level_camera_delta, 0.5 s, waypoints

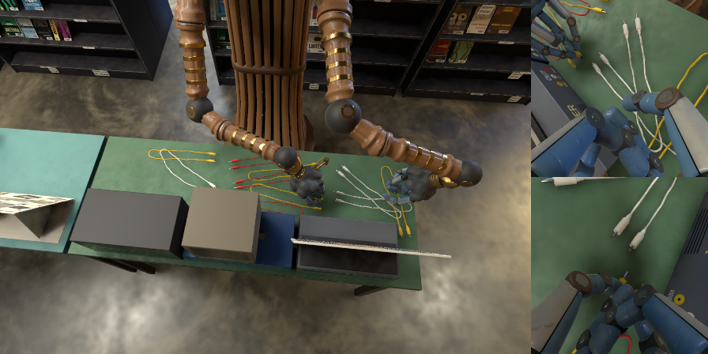R 187 1233 469, 50 84 -21, -30 -5 -95, 3, tips 0 -7 172, -25 0 113, -2 15 181, 11 2 159. L 432 1125 455, -56 82 15, 27 0 96, 21, tips 0 19 176, -25 0 114, 0 -22 179, 12 0 157. Base. Camera 2061, -2 91 41, 100 3 0

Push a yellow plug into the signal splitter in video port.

R501497500500500500497t500502500i500500500m498493498r499498501 L500500500500500500501t500500500i500500500m500500500r502500499 B500500500
